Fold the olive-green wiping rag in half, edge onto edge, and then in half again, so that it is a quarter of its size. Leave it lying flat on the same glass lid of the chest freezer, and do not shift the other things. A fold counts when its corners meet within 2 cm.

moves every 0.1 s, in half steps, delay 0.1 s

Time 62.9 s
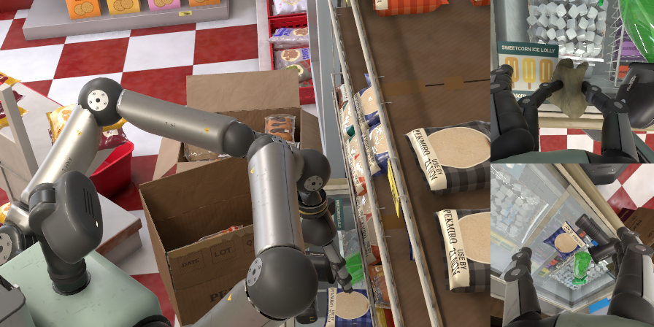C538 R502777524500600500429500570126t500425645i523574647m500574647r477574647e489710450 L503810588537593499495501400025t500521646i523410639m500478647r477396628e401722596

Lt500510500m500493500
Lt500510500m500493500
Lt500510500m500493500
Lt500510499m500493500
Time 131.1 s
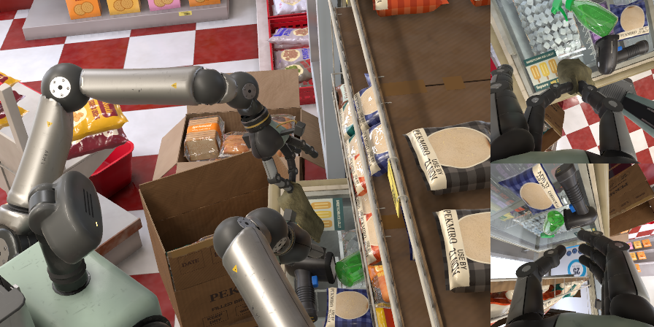C538 R496774532523579557407500538018t500481645i523517647m500518647r477517647e500737422 L493778591537591483457500410003t500515647i523410639m500495643r477396628e385711595

hold
hold
hold
hold
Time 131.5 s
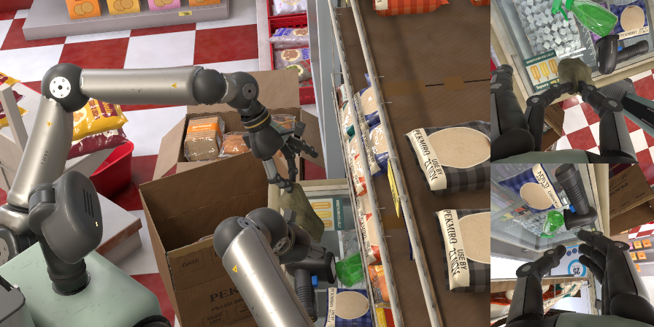C538 R496774532523579557407500538018t500481645i523517647m500518647r477517647e500737422 L493778591537591483457500410003t500515647i523410639m500495643r477396628e385711595

hold
hold
hold
hold
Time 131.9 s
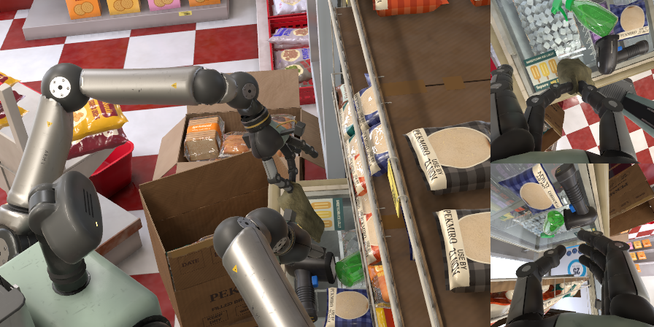C538 R496774532523579557407500538018t500481645i523517647m500518647r477517647e500737422 L493778591537591483457500410003t500515647i523410639m500495643r477396628e385711595

hold
hold
L498498500498502498500
L500498502493504486500
L500500502485506474500
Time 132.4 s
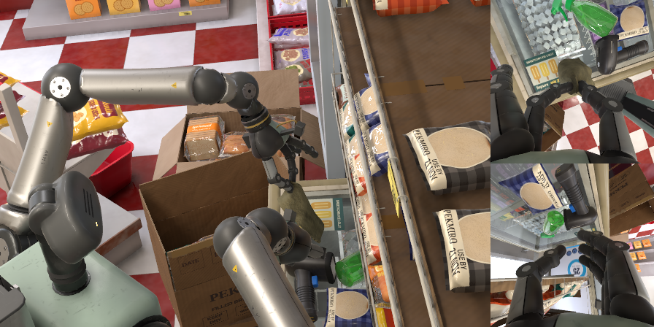C538 R496774532523579557407500538018t500481645i523517647m500518647r477517647e500737422 L493778590537591482456500410003t500515647i523410639m500495643r477396628e385711596

L499498504480508469500
L501498504480508469500
L504500501482508469500
L504500501483508468500
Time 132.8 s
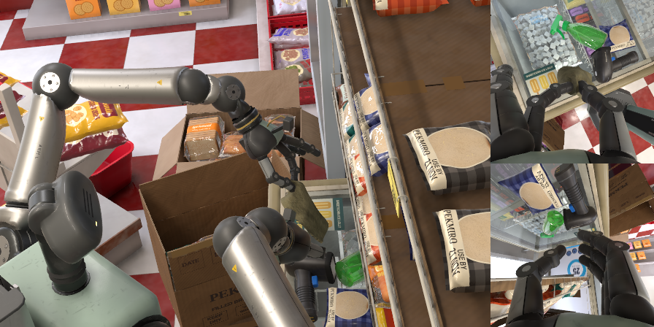C538 R496774532523579557407500538018t500481645i523517647m500518647r477517647e500737422 L494778591554579469452499412003t500515647i523410639m500495643r477396628e375719609

L502498502481508467500
L501500504480508469500
L502500502482508471500
L502502500488508479500
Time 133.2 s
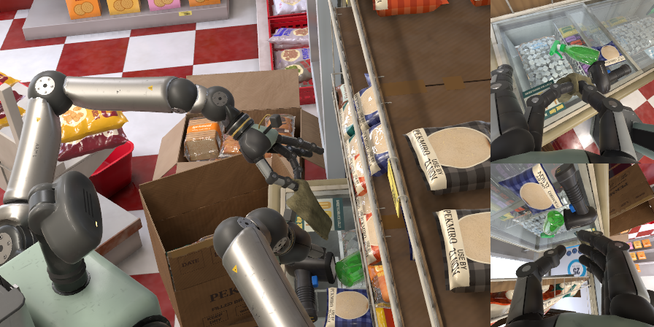C538 R496774532523579557407500538018t500481645i523517647m500518647r477517647e500737422 L496778591568559456446499416003t500515647i523410639m500495643r477396628e367731621

L504500499502508498500
L507498497515506518500
L507496497521506527500
L504498499524506530500
